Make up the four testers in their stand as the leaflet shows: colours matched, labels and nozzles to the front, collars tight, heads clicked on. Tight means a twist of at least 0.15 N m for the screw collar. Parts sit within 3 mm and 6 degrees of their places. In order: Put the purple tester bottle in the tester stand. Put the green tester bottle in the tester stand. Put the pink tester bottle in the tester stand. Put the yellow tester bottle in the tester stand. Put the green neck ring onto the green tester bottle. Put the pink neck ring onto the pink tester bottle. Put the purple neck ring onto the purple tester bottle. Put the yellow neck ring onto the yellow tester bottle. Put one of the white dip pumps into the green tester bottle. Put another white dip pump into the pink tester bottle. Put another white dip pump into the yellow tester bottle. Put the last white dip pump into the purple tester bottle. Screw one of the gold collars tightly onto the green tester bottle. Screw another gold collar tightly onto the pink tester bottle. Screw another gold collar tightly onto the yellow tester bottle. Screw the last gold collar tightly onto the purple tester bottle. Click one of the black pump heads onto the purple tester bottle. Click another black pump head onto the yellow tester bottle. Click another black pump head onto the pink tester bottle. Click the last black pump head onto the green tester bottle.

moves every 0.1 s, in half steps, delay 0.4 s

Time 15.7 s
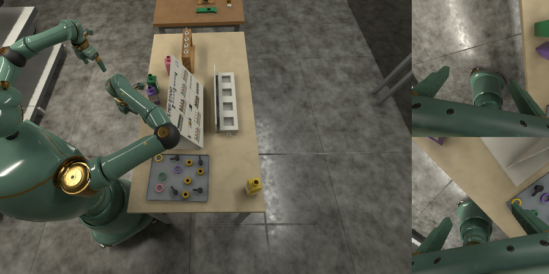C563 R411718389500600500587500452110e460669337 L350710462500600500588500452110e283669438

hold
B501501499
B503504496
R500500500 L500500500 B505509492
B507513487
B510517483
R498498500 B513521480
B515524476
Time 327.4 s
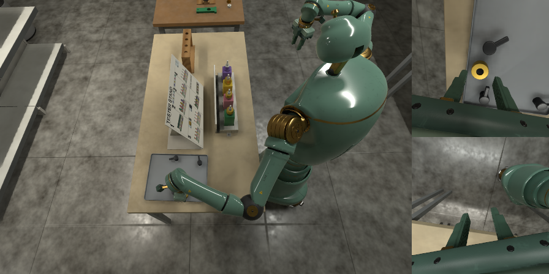C563 R616715495500600500540500408040e686677502 L466758308500600500510500600048e534711284

L500502498
L498504498
L496510498
L496516500
L498520500
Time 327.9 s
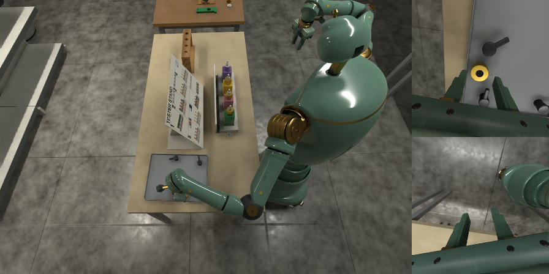C563 R616715495500600500540500408040e686677502 L466759308500600500510500600048e534712284

L500520500e502498498
L500514498
L500506500e500488494
hold
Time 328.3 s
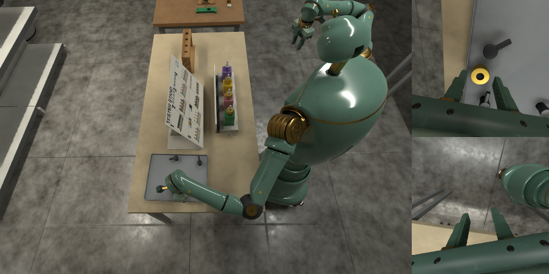C563 R616715495500600500540500408040e686677502 L465762308500600500510500599048e533712285

L502500500
hold
L500498500500500500496
hold
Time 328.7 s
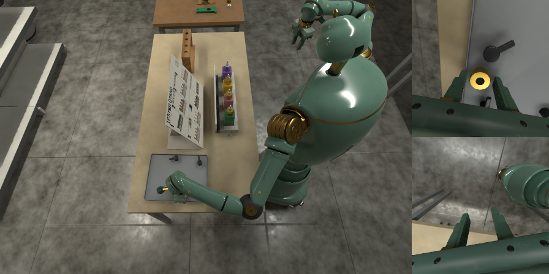C563 R616715495500600500540500408040e686677502 L465765308500600500510500600048e533711284

L500500498500500500496
hold
L500500500500500500496
hold
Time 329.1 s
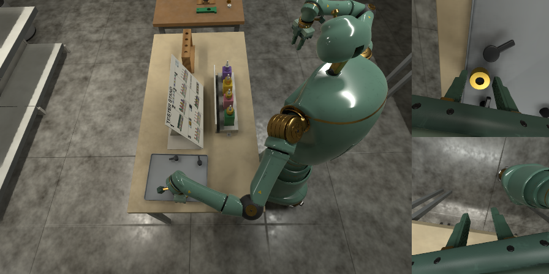C563 R616715495500600500540500408040e686677502 L465765308500600500510500600044e533711284

L500498500500500500496
hold
L502498500500500500496
L502500500
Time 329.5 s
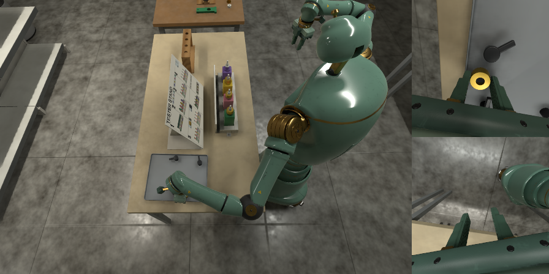C563 R616715495500600500540500408040e686677502 L465765308500600500510500600036e533711284

hold
L500500500500500500505
hold
L500492500
L500478500
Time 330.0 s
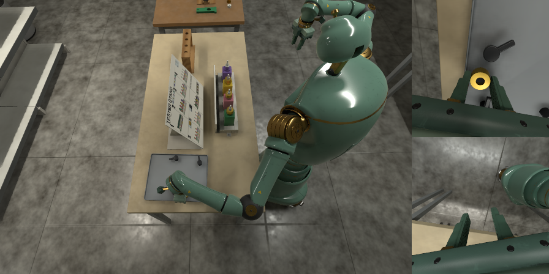C563 R616715495500600500540500408040e686677502 L465765308500600500510500600035e533711284

L508456502
L520432504e508474484
L536422513
L552428521500498498500e522468476
L563430529500496498500
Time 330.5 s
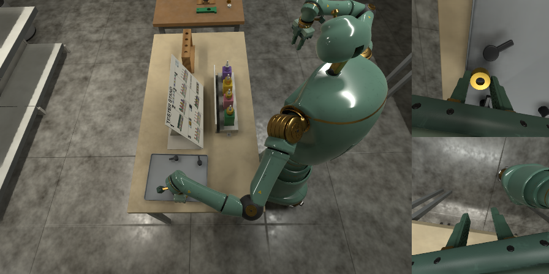C563 R616715495500600500540500408040e686677502 L465763308500600500510500599035e533710283

L567430535e524460476
L565434543
L559440553502496496500e500456488
L553450567
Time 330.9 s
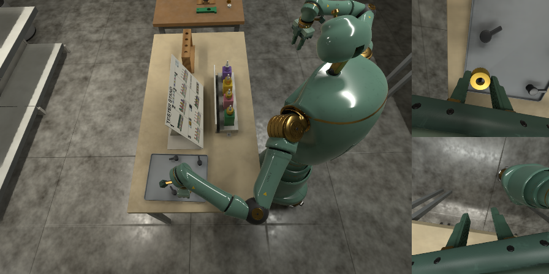C563 R616715495500600500540500408040e686677502 L472748311499600500509501600035e537703279

L542458581500496498500e464458505
L532468591500496498500
L522478596502496498500
L518480598502496500500e421470540
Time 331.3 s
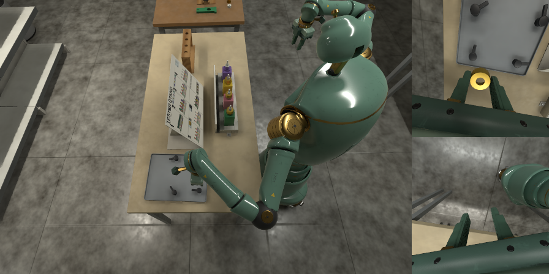C563 R616715495500600500540500408040e686677502 L486733320499600500507500600035e540694275

L518478600502496500500
L520474600502496500500
L520472596502496500500
L520474596502496498500
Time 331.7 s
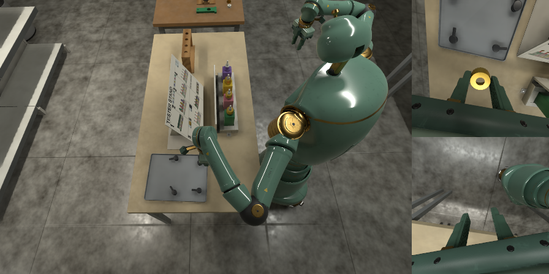C563 R616715495500600500540500408040e686677502 L493726339500600499504501600035e529685278

L518478596502496498500
L518480598502496500500
L518480600502496500500e442468597
L520484600
